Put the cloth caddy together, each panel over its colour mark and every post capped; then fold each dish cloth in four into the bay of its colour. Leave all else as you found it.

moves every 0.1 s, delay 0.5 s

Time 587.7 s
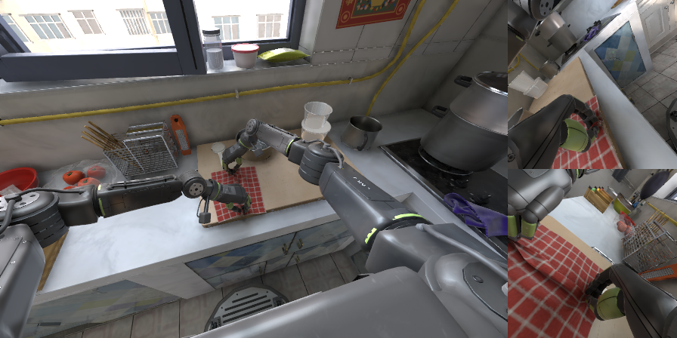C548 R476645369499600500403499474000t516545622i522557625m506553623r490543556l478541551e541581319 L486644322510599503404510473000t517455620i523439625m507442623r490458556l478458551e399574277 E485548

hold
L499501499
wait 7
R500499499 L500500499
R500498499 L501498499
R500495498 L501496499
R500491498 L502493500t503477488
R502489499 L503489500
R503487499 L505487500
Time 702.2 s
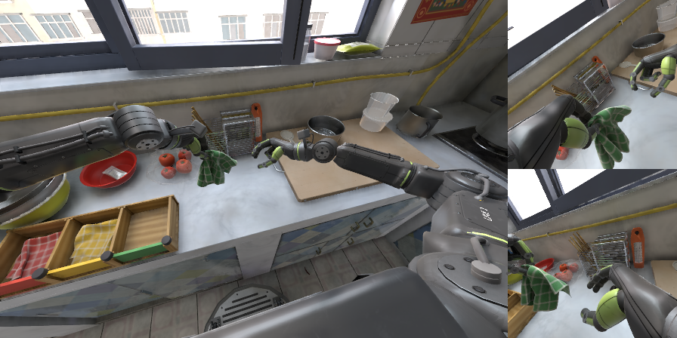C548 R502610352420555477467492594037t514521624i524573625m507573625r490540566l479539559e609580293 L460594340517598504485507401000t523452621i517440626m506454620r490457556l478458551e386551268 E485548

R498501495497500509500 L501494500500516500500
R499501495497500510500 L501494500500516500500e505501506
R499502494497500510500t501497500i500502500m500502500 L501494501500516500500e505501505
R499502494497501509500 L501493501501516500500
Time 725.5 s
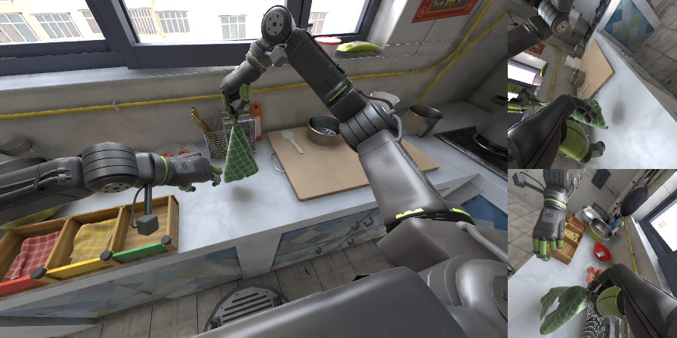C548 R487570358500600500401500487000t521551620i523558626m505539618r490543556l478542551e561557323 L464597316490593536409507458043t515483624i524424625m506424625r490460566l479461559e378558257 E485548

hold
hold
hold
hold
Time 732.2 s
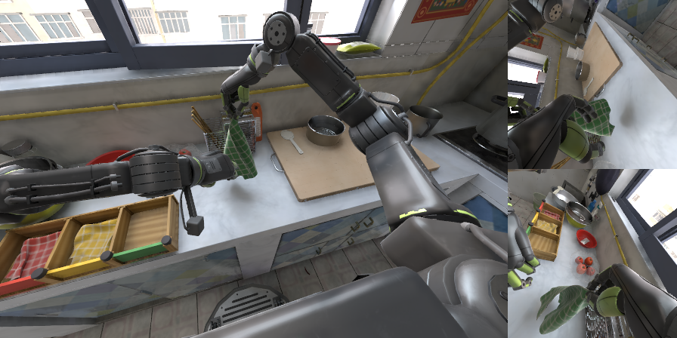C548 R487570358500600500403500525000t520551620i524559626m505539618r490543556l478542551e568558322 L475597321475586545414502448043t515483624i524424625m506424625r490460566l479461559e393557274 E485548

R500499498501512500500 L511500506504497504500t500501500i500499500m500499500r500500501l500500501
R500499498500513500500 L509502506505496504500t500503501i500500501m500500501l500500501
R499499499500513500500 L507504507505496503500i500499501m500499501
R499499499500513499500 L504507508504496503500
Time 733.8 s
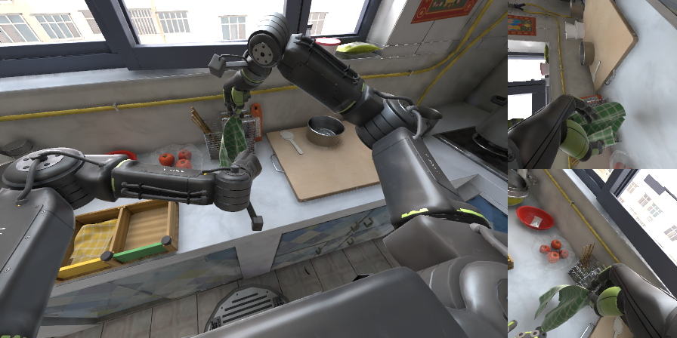C548 R486570358500600499439501579000t519551620i524559626m505539617r490543556l478542551e568554322 L486603333450567554426499433038t515480625i524427626m506427625r490460566l478461560e417559289 E485548

hold
hold
R499498498
hold
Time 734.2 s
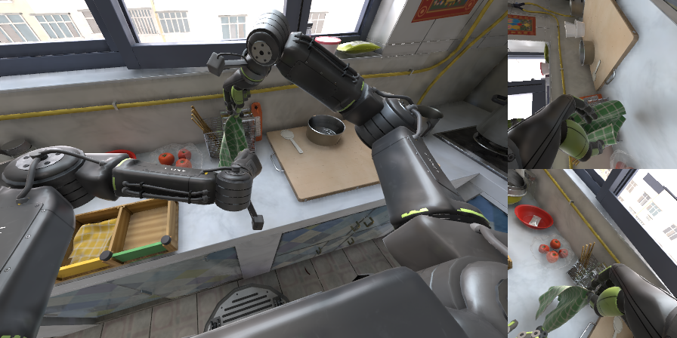C548 R486570358500600500439500579000t519551620i524559626m505539617r490543556l478542551e568554322 L486603333450567555426500433038t515480625i524427626m506427625r490460566l478461560e417559289 E485548

hold
hold
hold
hold
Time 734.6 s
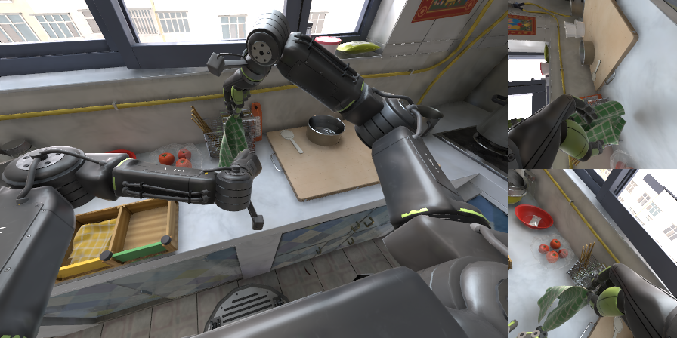C548 R486570358500600500439500579000t519551620i524559626m505539617r490543556l478542551e568554322 L486603333450567555426500433038t515480625i524427626m506427625r490460566l478461560e417559289 E485548

hold
hold
hold
hold
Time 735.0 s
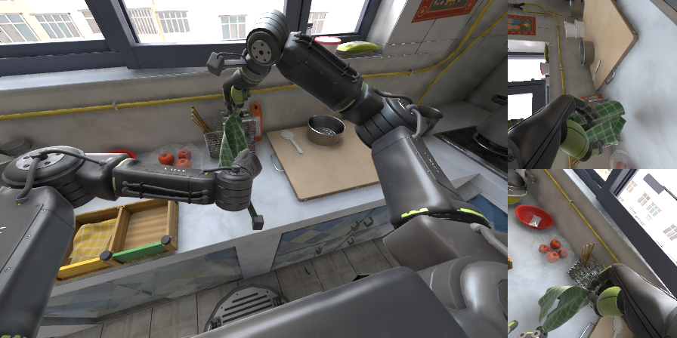C548 R486569358500600500439500579000t519551620i524559626m505539617r490543556l478542551e568554322 L486603333450567555426500433038t515480625i524427626m506427625r490460566l478461560e417559289 E485548

hold
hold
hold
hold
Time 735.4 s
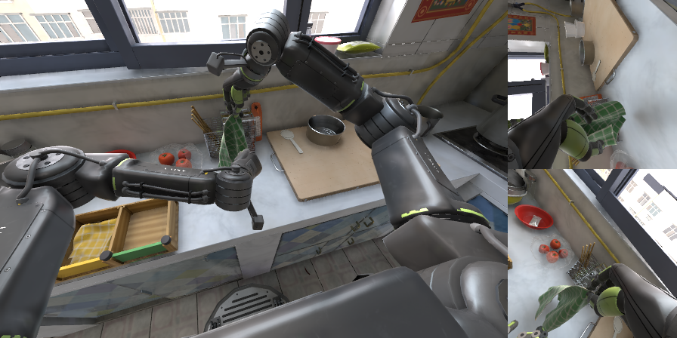C548 R486569358500600500439500579000t519551620i524559626m505539617r490543556l478542551e568554322 L486603333450567555426500433038t515480625i524427626m506427625r490460566l478461560e417559289 E485548

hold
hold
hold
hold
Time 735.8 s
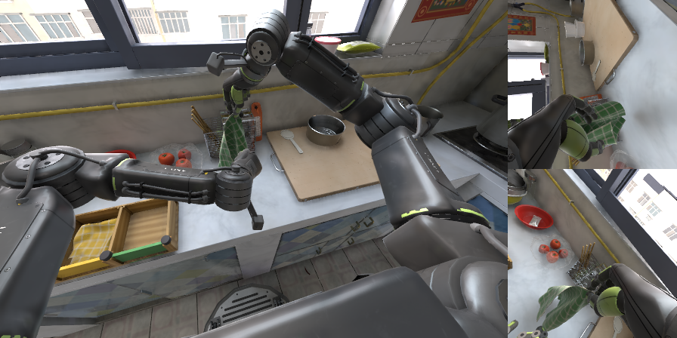C548 R486569358500600500439500579000t519551620i524559626m505539617r490543556l478542551e568554322 L486603333450567555426500433038t515480625i524427626m506427625r490460566l478461560e417559289 E485548

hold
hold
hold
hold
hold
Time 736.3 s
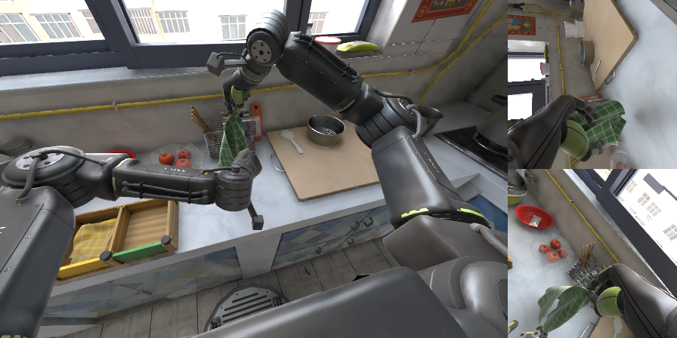C548 R486569358500600500439500579000t519551620i524559626m505539617r490543556l478542551e568554322 L486603333450567555426500433038t515480625i524427626m506427625r490460566l478461560e417559289 E485548

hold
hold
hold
L499500500
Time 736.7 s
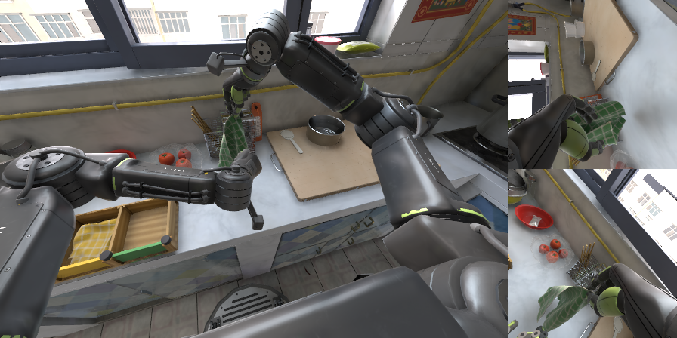C548 R486569358500600500439500579000t519551620i524559626m505539617r490543556l478542551e568554322 L486603333450567555426500433038t515480625i524427626m506427625r490460566l478461560e417559289 E485548

L499501501t500497500i500501500m500501500
L498503503t500498500i500502500m500502500
L498505505t500498500i500501500m500501500
L497506507t500493498i500503499m500503499r500500499l501500499
L496507508t500497500i500504500m500504500l501500500
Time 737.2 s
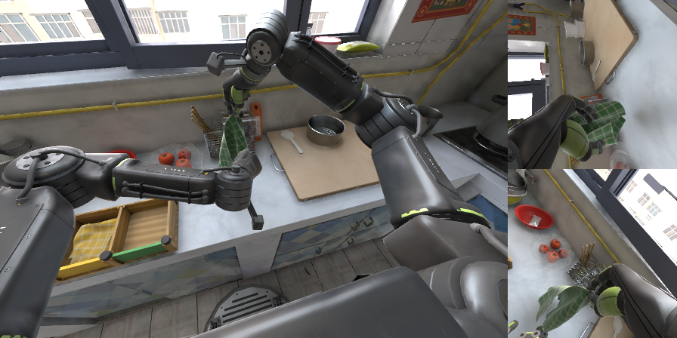C548 R486569358500600500439500579000t519551620i524559626m505539617r490543556l478542551e568554322 L486603334450567555426500433038t515480625i524427626m506427625r490460566l478461560e417559289 E485548

L496508508t500492498i500505499m500504499l500500499
L495508508t500499500i500503500m500503500l500500501
L494508507t500493498i500504499m500504499l500500499
L493507507t500502501i500501501m500501501r500500501l501500500
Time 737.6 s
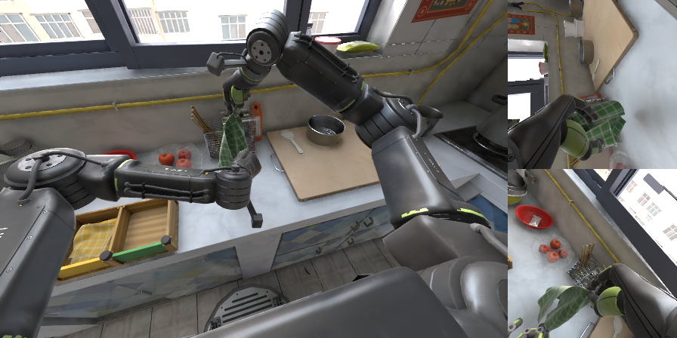C548 R486569358500600500439500579000t520551620i524559626m505539617r490543556l478542551e568554322 L486605336450567555426500432032t515476624i524429625m506429625r490460566l478461560e416560289 E485548

L493506506t500494499i500503499m500503499r500500499l500500499
Rt500521488 L494505504t499502502i500501501m500501501r500500501l500500501
L496504502t500495499i500503499m500503499r500500499l500500499
L497502501t500503501i500498501m500499501r500500501l500500501
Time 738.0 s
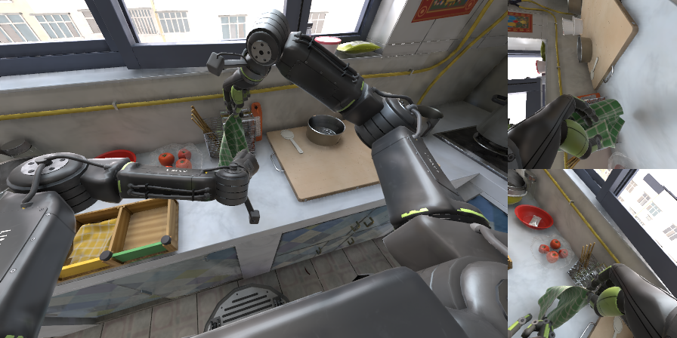C548 R486569358500600500439500579000t520551620i524559626m505539617r490543556l478542551e568554322 L484609340450567555426499432022t515471623i524434625m506433625r490460566l479461560e415562288 E485548

Li500499500m500499500
hold
L500499499
hold
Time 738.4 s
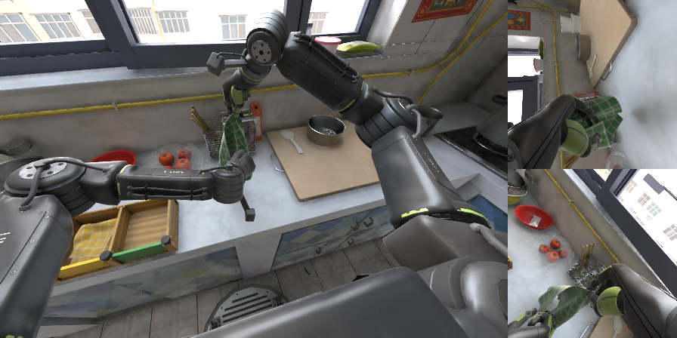C548 R486569358500600500439500579000t519551620i524559626m505539617r490543556l478542551e568554322 L482612342450567555426500433018t515469624i524436625m506436625r490460566l479461559e414564288 E485548

hold
hold
hold
hold
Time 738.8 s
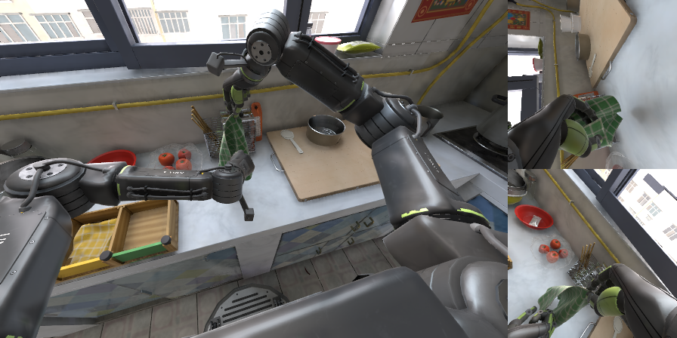C548 R486569358500600500439500579000t519551620i524559627m505539617r490543556l478542551e568554322 L481612343450567555426500433021t515471624i524435625m506435625r490460566l478461560e413564287 E485548

Lt500497500i500504500m500504500
Lt500491498i500503499m500503499r500500499l501500499
Lt500497500i500503500m500503500
Lt501491497i499504499m500504499
Lt500502501i500501501m500501501
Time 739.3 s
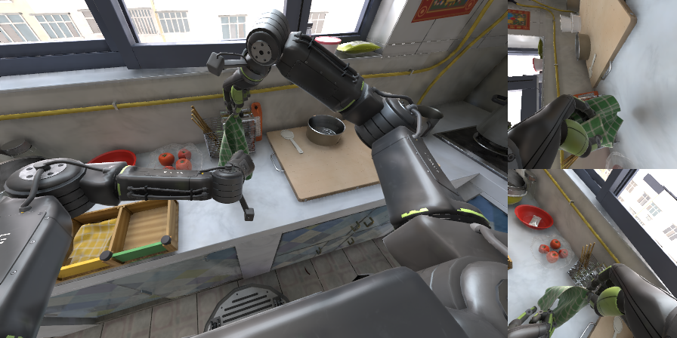C548 R486569358500600500439500579000t519551620i524559627m505539617r490543556l478542551e568554322 L481612343450567555426500433021t515471624i524435625m506435625r490460566l478461560e413564287 E485548

Lt501493498i500502499m500503499r500500499
Lt499501502i501502501m500502501r500500501
Lt500494498i500504499m500504499r500500499
Lt499502502i500501501m500501501r500500501l500500501
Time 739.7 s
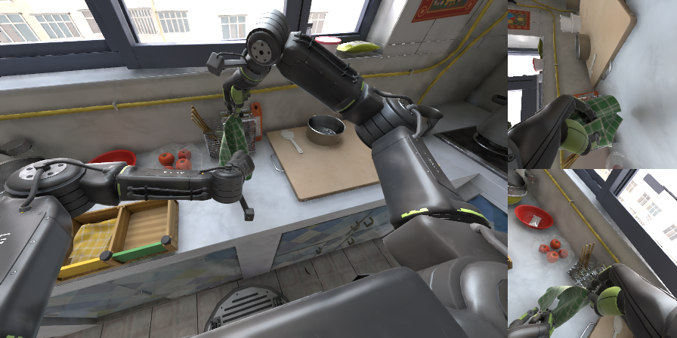C548 R486569358500600500439500579000t519551620i524559627m505539617r490543556l478542551e568554322 L481612343450567555426500433010t515465623i523439625m506439625r490460566l479461559e414564287 E485548

Lt501492498i499504499m500504499r500500499l500500499
Lt500500502i500503501m500503501r500500501l500500501
Lt500498500i500504500m500504500
Lt500498500i500505500m500504500l500500501
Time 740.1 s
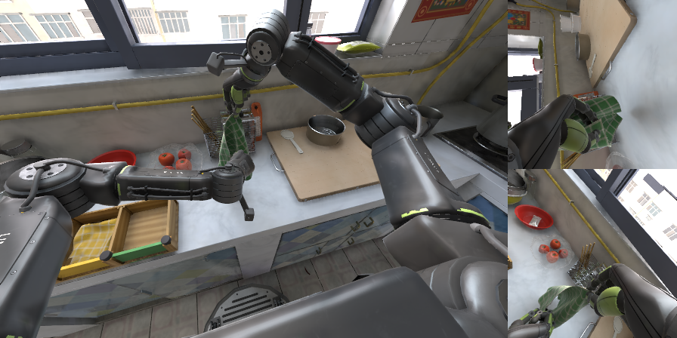C548 R486569358500600500439500579000t519551620i524559627m505539617r490543556l478542551e568554322 L481612343450567555426500433004t515462624i524442625m506442625r490460566l479461559e414564287 E485548

Lt500495500i500506499m500505500
Li500507499m500505500
Lt500497499i500507498m500506499
Lt501488496i498506498m500506497r500500499l500500499
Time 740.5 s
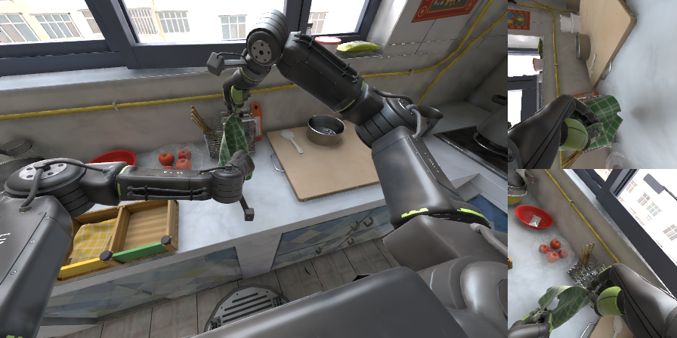C548 R486569358500600500439500579000t519551620i524559627m505539617r490543556l478542551e568554322 L481612343450567555426500433000t515460625i524445626m506446625r490460566l479461560e414564287 E485548

Lt503474489i496511495m499512493r500500497l500500498
Lt505463481i494516492m498517489l501500497
Lt506462480i494518492m497518489r500500497
Li494517492r500500497l501499497
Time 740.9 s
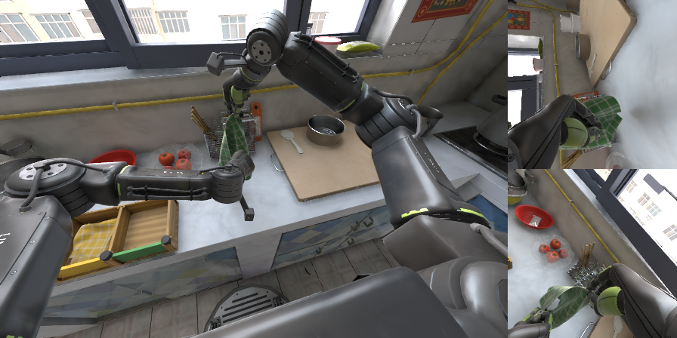C548 R486569358500600500439500579000t519551620i524559627m505539617r490543556l478542551e568554322 L481612343450567555426500433000t514461626i525449626m506448627r490460566l479461560e413564287 E485548

Lr500500497
Lr500500497l500500498
Lr500500497l500500498
Ll500500498
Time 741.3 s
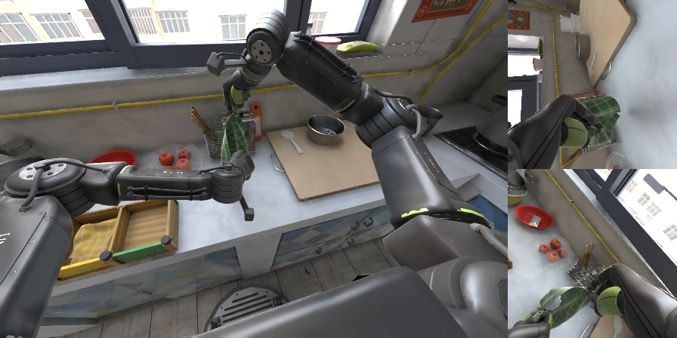C548 R486569358500600500439500579000t519551620i524559627m505539617r490543556l478542551e568554322 L481612343450567555426500433000t513459625i524451625m506449626r490460563l479461557e413564287 E485548

Lr500499497l500499498
Ll500499498
hold
Lr499499499l500499499
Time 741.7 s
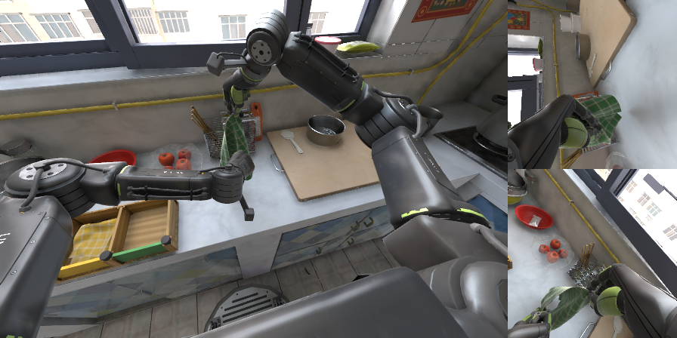C548 R486569358500600500439500579000t519551620i524559627m505539617r490543556l478542551e568554322 L481612343450567555426500433000t513458624i524452625m506449626r490460559l479461554e414564287 E485548

hold
Lr499498499l500499499
hold
hold
hold
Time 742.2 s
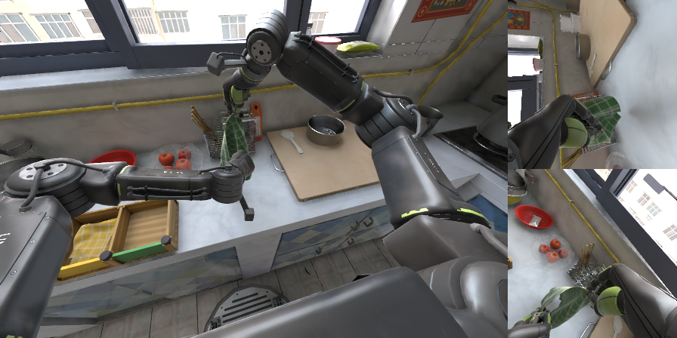C548 R486569358500600500439500579000t519551620i524559627m505539617r490543556l478542551e568554322 L481612343450567555426500433000t513458624i524452625m506449626r490459556l478459551e414564287 E485548

hold
L500498498500501499500
R500499499500498500500 L500498496499501499500
R500500499500496500500 L501496494498501498500
R500500500500495500500 L503494493497502497500
R501501500500492500500 L505493491495503496500
R501501500500490500500 L506493488494503496500t507464481e496492499
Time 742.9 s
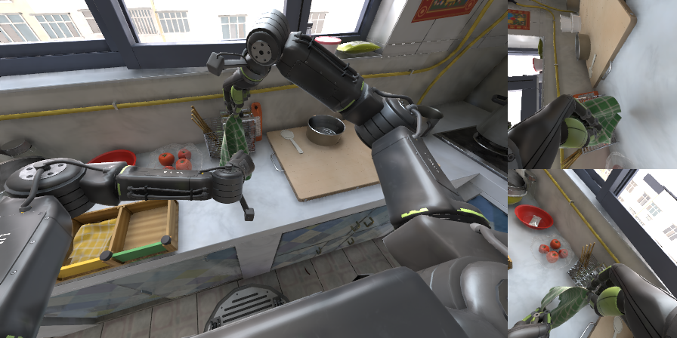C548 R486569358500600500439500579000t519551620i524559627m505539617r490543556l478542551e568554322 L481612343450567555426500433000t513458624i524452625m506449626r490457556l478458551e413564287 E485548

R501502501500489500500 L507491486493504495500
R501501501500488500500 L508490486493504495500
R501501501500488500500 L508490486493504494500
R501501501500488500500 L508490485493505494500
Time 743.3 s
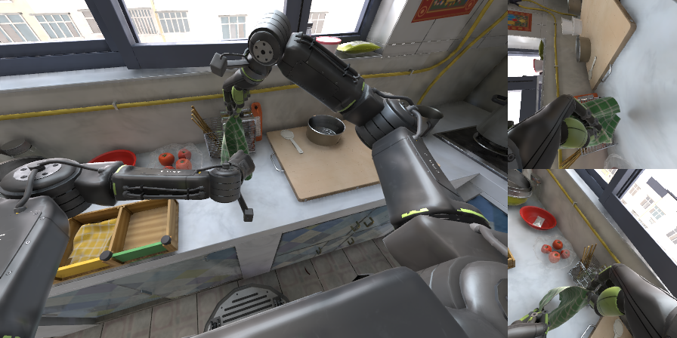C548 R486570358500600500434500575000t519551620i524559627m505539617r490543556l478542551e569555322 L483611340454571553424500435000t513458625i524452625m506449626r490457556l478458551e412563287 E485548

R501502501500488500500 L507491486492505495500
R501501501500487500500 L507490487492504495500
R502501501500487500500 L506489488492504494500
R501502501500488501500 L507489488492504494500
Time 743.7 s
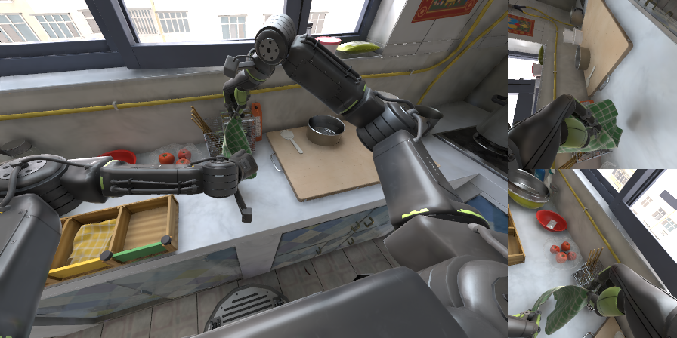C548 R487571360500600500421500561000t519551620i524559627m505539617r490543556l478542551e570556322 L487607334464580547420499440000t513458625i524452625m506449626r490457556l478458551e410560286 E485548

R501504501500488500500 L507488489492504495500
R501505501500488500500 L507488490492505496500
R502506501500488500500 L508488491492505496500
R502508501500488500500 L508488491492504496500
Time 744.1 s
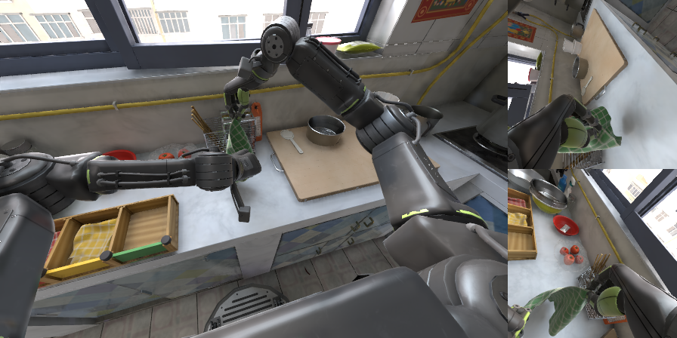C548 R488572361500600500412501547000t519551620i524559627m505539618r490543556l478542551e570558322 L490604329472587541417499445000t513458624i524452625m506449626r490457556l478458551e407559285 E485548

R502509501500487500500 L508488491491504496500
R501511501501487500500 L508487492491504496500
R501511501501488500500 L508487492492504496500
R502510500500488500500 L508487492492505495500
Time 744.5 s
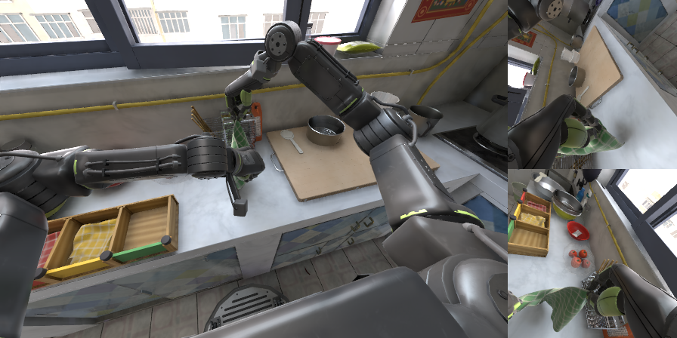C548 R489574362500600500405500530000t519552620i524559627m505539618r490543556l478542551e569560322 L494600325481593532413499451000t513458624i524453625m506449626r490457556l478458551e407556285 E485548

R502510500500488500500 L509488491492505495500
R502510500500488500500 L508488492492504496500
R502510500500489500500 L507489493492504497500
R502509500500490500500 L506490494493504497500
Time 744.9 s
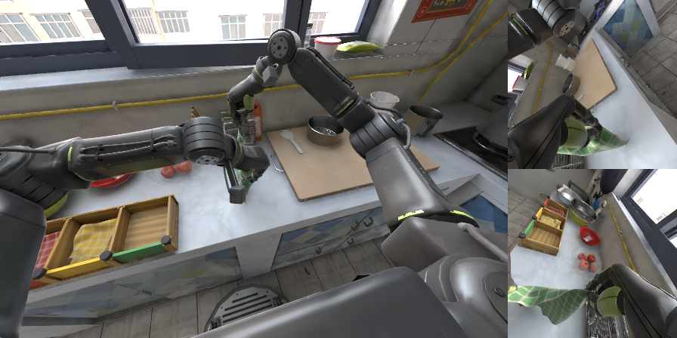C548 R490579363500600500401500511000t518552620i524559626m505539618r490543556l478542551e568563322 L498595321488597520410498456000t512458624i524453625m506449626r490457556l478458551e408555285 E485548

R501507501500491500500e495502500 L506491494494503497500e503498502
R500505500500493500500e494497502 L504492494495502497500
R500503499500495499500 L502495495
R500500499 L501497497498501499500
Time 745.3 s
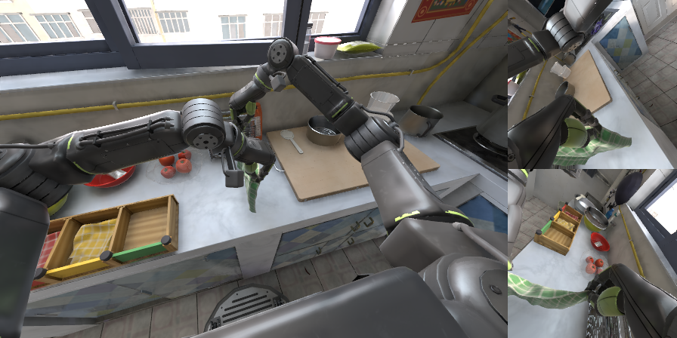C548 R491584363500600500400500494000t518552620i524559626m505540618r490543556l478542551e566565322 L502590318495599509407499462000t512458624i523453624m506449626r490457556l478458551e410555286 E485548

R500501499500499500500
hold
hold
hold
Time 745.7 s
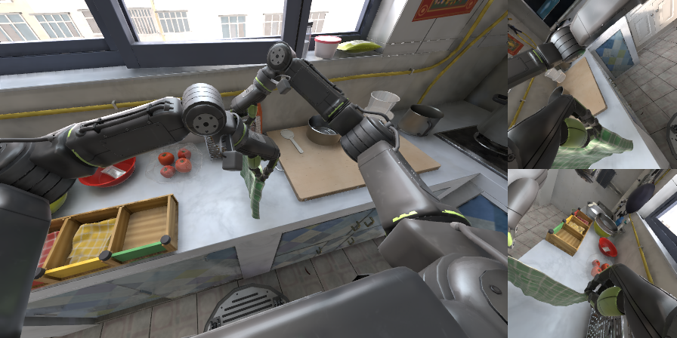C548 R491587364500600500402500481000t518552620i524559626m505540618r490543556l478542551e564564322 L504587315500600501406500466000t512458624i523453624m506449626r490457556l478458551e410553287 E485548

hold
hold
hold
hold
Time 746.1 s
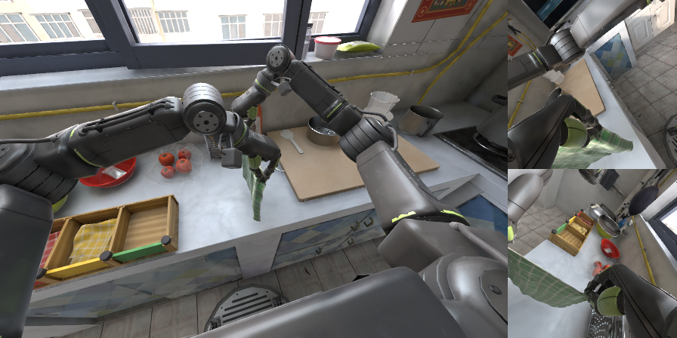C548 R491588364500600500402500480000t518552620i524559626m505540618r490543556l478542551e564565322 L505587315500600499406500467000t512458624i523453624m506449626r490457556l478458551e411554287 E485548

hold
hold
hold
hold
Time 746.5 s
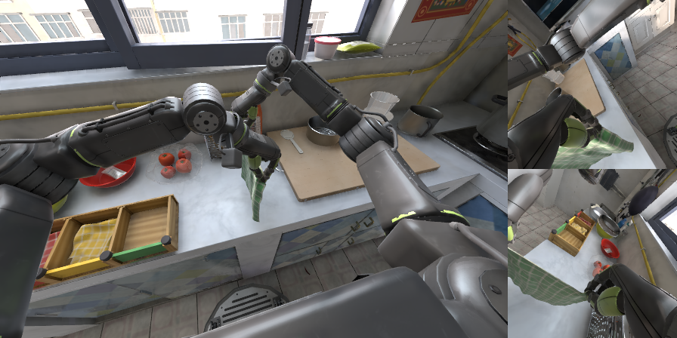C548 R491588364500600500402500480000t518552620i524559626m505540618r490543556l478542551e564565322 L505587315500600499406500467000t512458624i523453624m506449626r490457556l478458551e411554287 E485548

hold
hold
hold
hold
